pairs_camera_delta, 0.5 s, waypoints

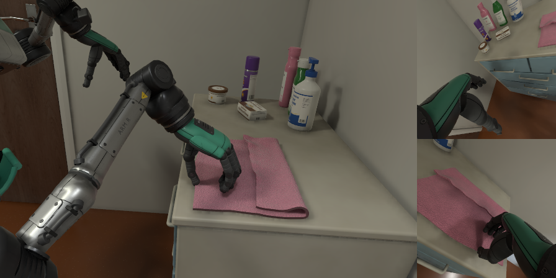R 2 79 595, -3 90 43, 100 2 2, 37, tips 15 21 124, 21 72 126, 4 73 125, -12 73 121, -28 75 109. L -274 -159 827, -8 90 43, -71 25 -66, 96, tips 15 12 123, 21 -106 124, 4 -106 125, -13 -107 122, -28 -104 102. Camera 494, 8 -90 -43

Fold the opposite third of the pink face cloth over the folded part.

R: position x=+8 y=+4 z=+1 rotation rx=-0.2 ry=+0.1 rz=-0.1 grip=-14 thumb thumb_x=+0 thumb_y=+5 thumb_z=+0 index index_x=+0 index_y=-11 index_z=+0 middle middle_x=+0 middle_y=-9 middle_z=+0 ring ring_x=+0 ring_y=-9 ring_z=+0 little little_x=+0 little_y=-9 little_z=+0 | L: position x=+1 y=+0 z=+0
